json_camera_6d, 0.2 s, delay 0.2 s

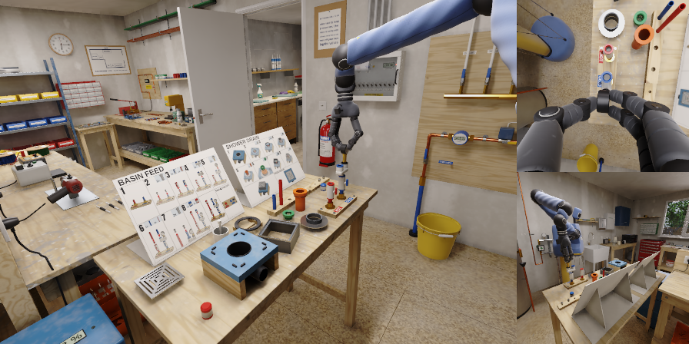R 356 -109 1115, 6 98 18, -73 -8 68, 14, tips 0 -18 175, 15 18 178, -15 19 178. Base. Camera 560, -7 -93 -35
{"arm": {"position": [0.356, -0.109, 1.115], "rotation": [-0.682, 0.174, -0.711, -0.729, -0.079, 0.680], "gripper": 0.014, "thumb": [0.000, -0.018, 0.175], "index": [0.015, 0.018, 0.178], "middle": [-0.015, 0.019, 0.178]}, "base": [0.000, 0.000, 0.000]}

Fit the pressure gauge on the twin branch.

{"arm": {"position": [0.357, -0.098, 1.117], "rotation": [-0.681, 0.171, -0.712, -0.730, -0.081, 0.679], "gripper": 0.000, "thumb": [0.000, 0.007, 0.163], "index": [0.015, -0.004, 0.168], "middle": [-0.015, -0.006, 0.167]}, "base": [0.000, 0.000, 0.000]}
